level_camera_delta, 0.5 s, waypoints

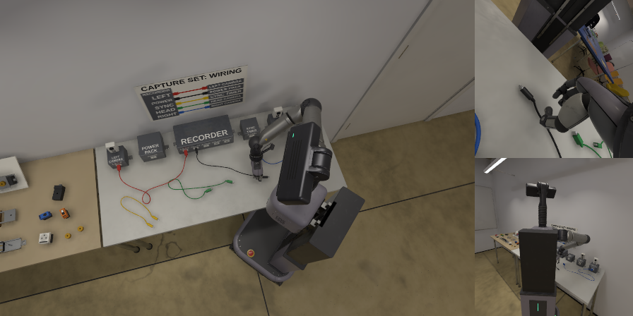R 128 1468 504, 1 100 1, 9 1 -100, 12, tips 14 22 90, 14 57 92, 5 36 62, -8 34 55. Base. Camera 1514, 1 93 38, 100 -1 0

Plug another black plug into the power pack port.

R515515497499507501499t501500500i500501500m500500499r500500500 B500500500
